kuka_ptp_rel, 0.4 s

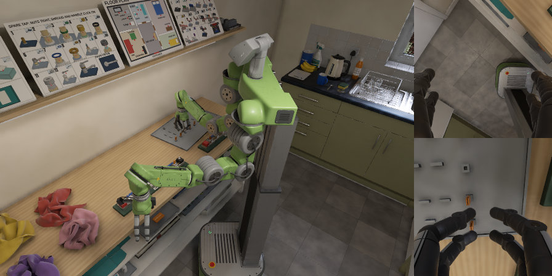R joints 45 -13 54 70 123 145 -67, 363 -472 959, -1 2 -100, -81 59 2, 18, tips 18 -17 147, 18 17 147, -18 17 146, -18 -17 147. L joints 29 2 93 23 73 -163 134, 480 422 1146, 0 0 -100, 0 -100 0, 126, tips 18 74 147, 18 -74 147, -18 -74 147, -18 74 147. Torso joints 820. Base. Camera 311 1092 2068, -6 -80 -60, -100 4 5

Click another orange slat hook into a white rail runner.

R: PTP_REL {A1 13.11, A2 10.56, A3 -4.37, A4 -9.11, A5 4.61, A6 -6.27, A7 -10.17}
R: GRIP(18.1)
L: PTP_REL {A1 -0.02, A2 0.04, A3 -0.05, A4 -0.01, A5 -0.02, A6 0.01, A7 0.01}
